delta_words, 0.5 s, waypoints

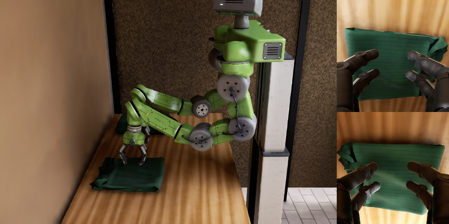R -173 786 1571, -10 99 1, 99 10 -4, 45, tips 18 -31 146, 18 31 146, -18 31 146, -18 -31 146. L -179 784 1377, -10 99 0, -99 -10 3, 45, tips 18 31 146, 18 -30 147, -18 -30 146, -18 31 147. Base. Camera 1731, -1 37 93, 100 3 0

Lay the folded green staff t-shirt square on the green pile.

R right 44 down 9 near 3 tipleft 1 close 23t500512498i500484497m500484497r500516497 L right 40 down 10 near 4 cw 1 tipleft 1 close 14t500494500i500505500m500505500r500494500 B500500500
